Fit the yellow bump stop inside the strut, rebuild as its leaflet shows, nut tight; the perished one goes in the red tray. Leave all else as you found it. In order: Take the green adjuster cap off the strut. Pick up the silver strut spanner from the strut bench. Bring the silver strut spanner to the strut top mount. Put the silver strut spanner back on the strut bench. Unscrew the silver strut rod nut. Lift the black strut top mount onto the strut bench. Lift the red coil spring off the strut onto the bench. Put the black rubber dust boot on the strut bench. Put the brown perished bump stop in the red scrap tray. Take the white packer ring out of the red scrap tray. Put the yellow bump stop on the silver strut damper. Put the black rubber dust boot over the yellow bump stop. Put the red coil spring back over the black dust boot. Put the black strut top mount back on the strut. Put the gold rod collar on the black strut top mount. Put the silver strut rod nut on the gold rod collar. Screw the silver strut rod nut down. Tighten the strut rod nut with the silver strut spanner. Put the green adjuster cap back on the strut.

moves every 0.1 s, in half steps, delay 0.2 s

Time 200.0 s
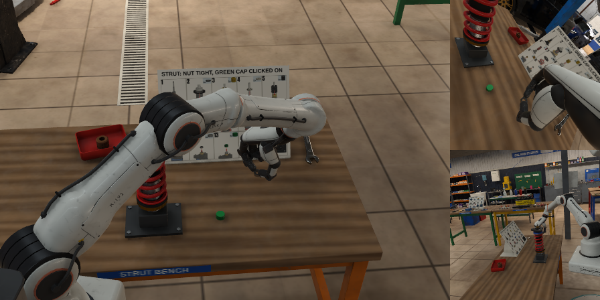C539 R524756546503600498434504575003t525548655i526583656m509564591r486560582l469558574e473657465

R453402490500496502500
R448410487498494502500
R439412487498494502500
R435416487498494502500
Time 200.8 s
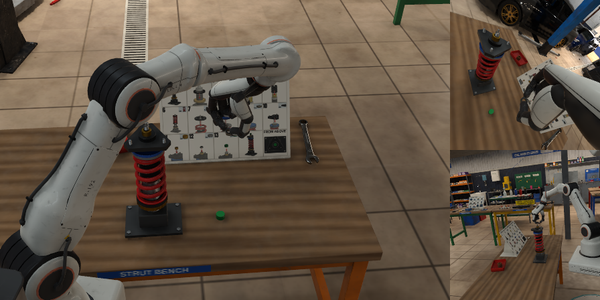C539 R501717542504600498428504570003t525548655i526583656m509564591r486560582l469558574e454633455

R412440480499492504500
R408442479497490504500
R406448478498490502500
R404450478500490502500
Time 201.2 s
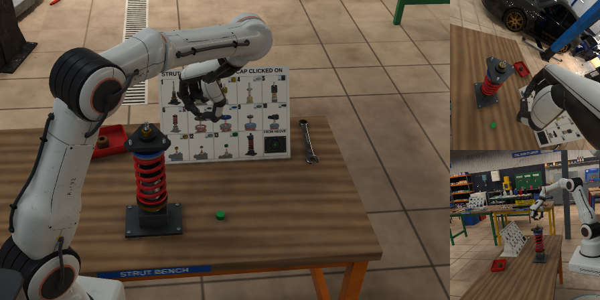C539 R483703538504600498424504565003t525548655i526583656m509564591r486560582l469558574e442624447

R403456476500490502500
R403468476497490504500
R414502480497492504500
R433536486498494502500
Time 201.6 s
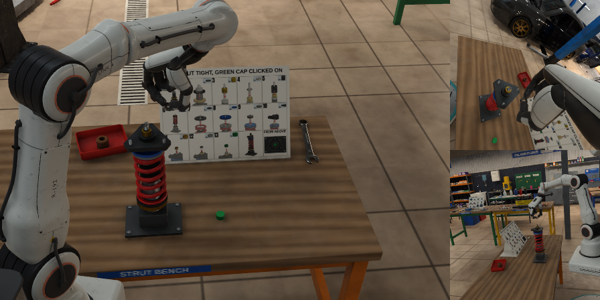C539 R463694533505600499420504559003t525548655i526583656m509564591r486560582l469558574e430618438

R461550492500496502500
R485542495
R496522497
R500508498
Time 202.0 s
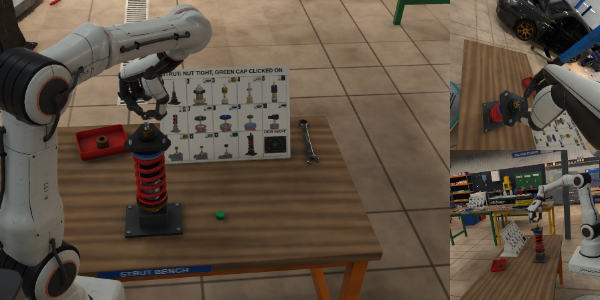C539 R451701531504600498418505556003t525548655i526583656m509564591r486560582l469558574e424616432

hold
hold
hold
hold
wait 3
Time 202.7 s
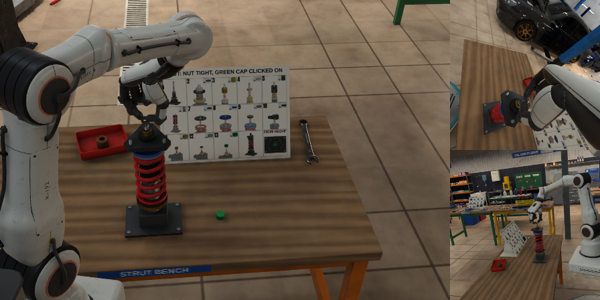C539 R451703531503600498417504556003t525548655i526583656m509564591r486560582l469558574e424616433

R500498498494500501500
R502498498487500501500
R502500502481500504500
R500502502474500505500
R502504502473500504500
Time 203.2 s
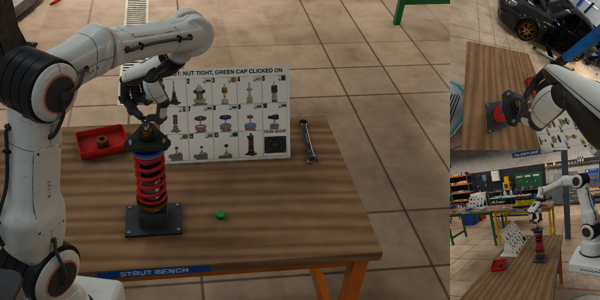C539 R451703530503600492417507556003t525548655i526583656m509564591r486560582l469558574e425617435

R502504500474500505500
R500508500483500505500
R498510500489500502500
R500508498
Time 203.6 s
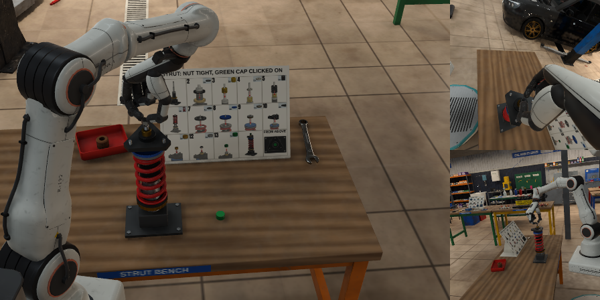C539 R451703530499596474417514554003t525548655i526583656m509564591r486560582l469558574e430620445

R500500498
hold
hold
hold
R500502500
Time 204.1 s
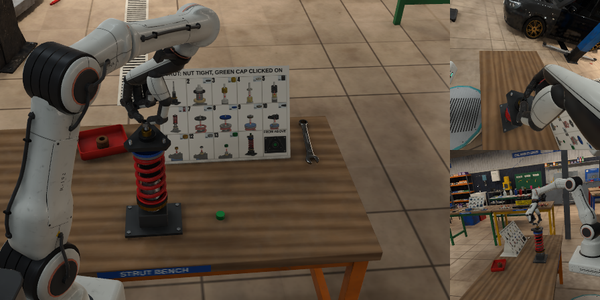C539 R451705530498596471417515554003t525548655i526583656m509564591r486560582l469558574e432621447

R500504500
R500506500
R498506498
R498506498
R498506498
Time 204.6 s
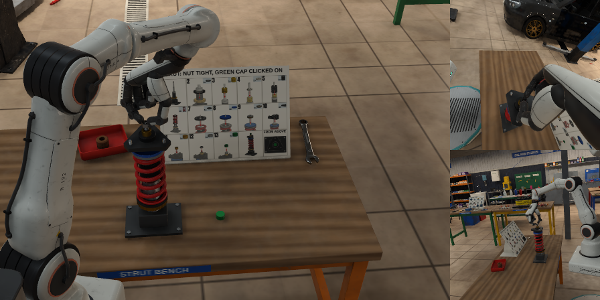C539 R451706530498596471417515554003t525548655i526583656m509564591r486560582l469558574e432621448

hold
R500498498
hold
hold
hold
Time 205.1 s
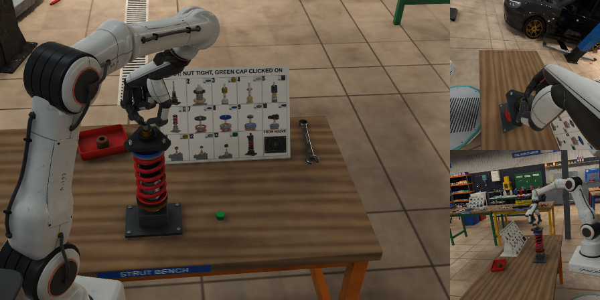C539 R451706530498596471417515554004t524548655i526583656m509564591r486560582l469558574e432621448

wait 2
Rt500503499i500497499
Rt500501500i500499500
Rt500499500i500501500
Rt500498500i500502500
Rt500497500i500503500
Rt500496500i499504500m500500501r500500501l500500501
Rt500493500i499508500m500499507r500497504l500500504
Ri499507500m500500508r500496505l500499505
Ri499505500m500500508r500498508l500500505
Rm500499507r500500506l502497505
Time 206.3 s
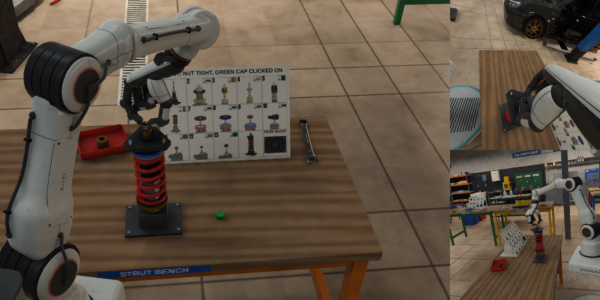C539 R451707530498596471417515554011t524543655i525588656m509563594r486559583l469558575e432621448

Rr500501505l501498504
Rm500500503r500500503l501498504
R498494498m500500502r500500502
R499484496
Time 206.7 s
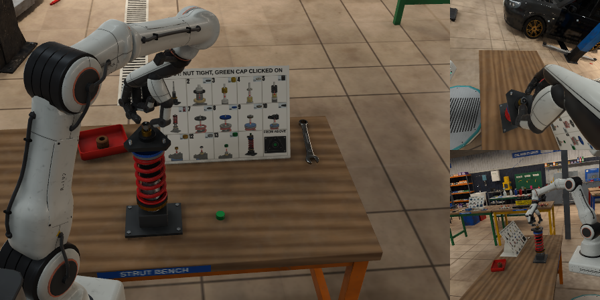C539 R451707530498596471417515554017t524539655i524593656m509562604r486557591l470556582e432621448

R499476496504496501500
R501476496511490504500
R499480494515486505500
R500482490519482506500
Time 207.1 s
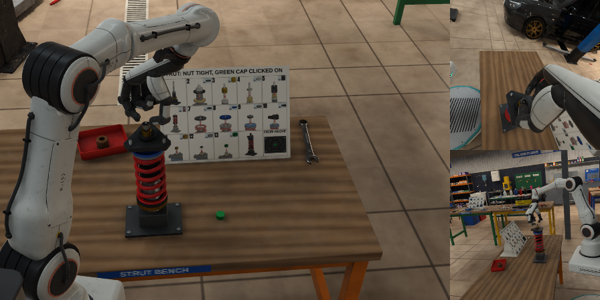C539 R451704530499596472416514553017t524539655i524593656m509562605r486557593l470555584e431621447

R502482490521480506500
R502482490521482508500
R500486490517484508500
R499490494511488504500
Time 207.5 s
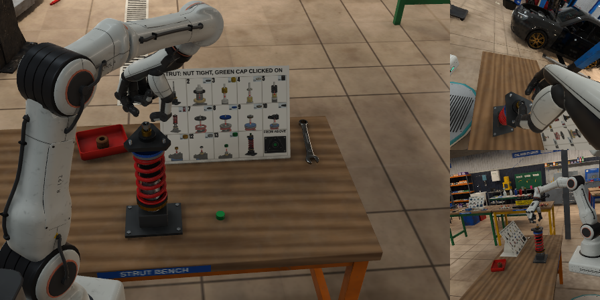C539 R451700529497599486410504543017t524539655i524593656m509562605r486557593l470555584e430620443

R501492496507492504500
hold
hold
hold
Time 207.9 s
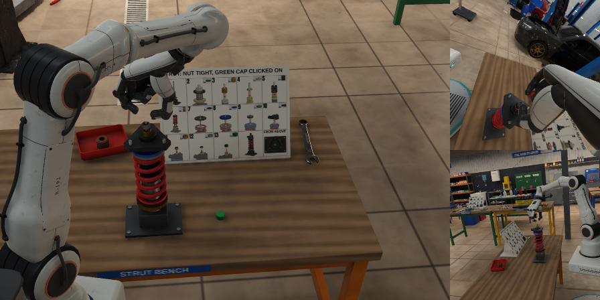C539 R451698529494600496406496534017t524539655i524593656m509562605r486557593l470555584e430619441

Ri500501501
Rt500495507i499509510m499501508
Rt500478519i498526520m498507534
Rt501458521i506543519m497541563
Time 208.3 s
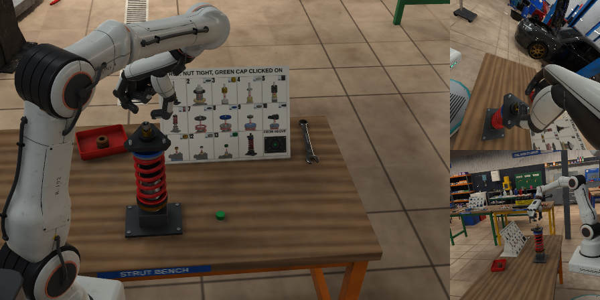C539 R451698529494600496406495534017t524539655i524593656m509562605r486557593l470555584e431619441

Rt500457513i509542509m497571560
Rt497467501i507522501m501571534
Ri505508499m503548509
Ri503503499m503523500
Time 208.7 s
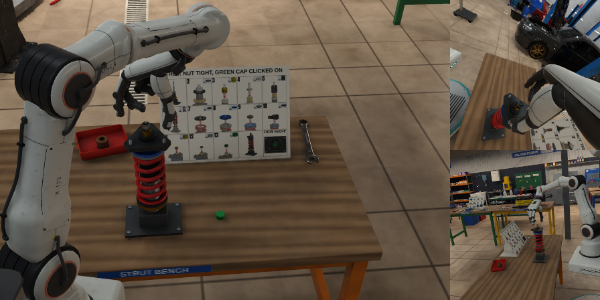C539 R451698529494600496406495534098t525500678i528639679m506599669r486557593l470555584e431619441

hold
Ri501504499
hold
hold
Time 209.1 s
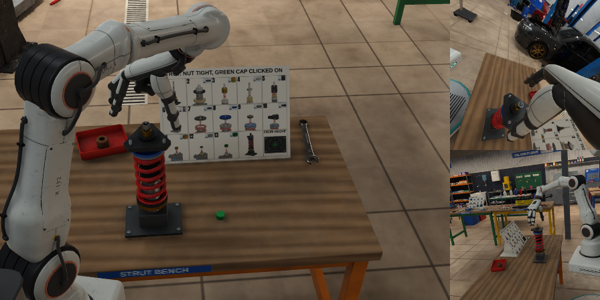C539 R451698529494600496406495534136t522484675i533646678m509649678r486557593l470555584e431619441

hold
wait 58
R499500494t500509501i500493501m500495500
R496502489t500515501i500487501m500489500
R496504489t500516501i500486500m500487500
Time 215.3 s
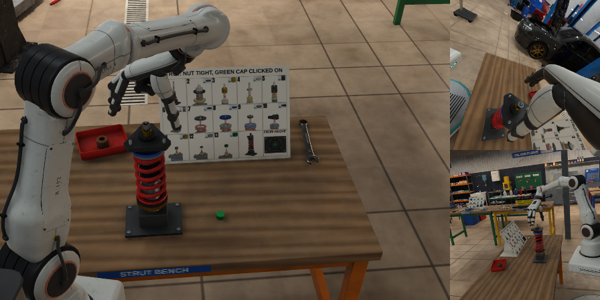C539 R451698529494600496406495534136t522484675i534649677m509649678r486557593l470555584e431619441

R496504489t500513500i500489500m500487500
R496504489t499513500i500488500m500488500
R495504487t499514500i500487500m500488500
R495506487t500514500i500488500m500488500
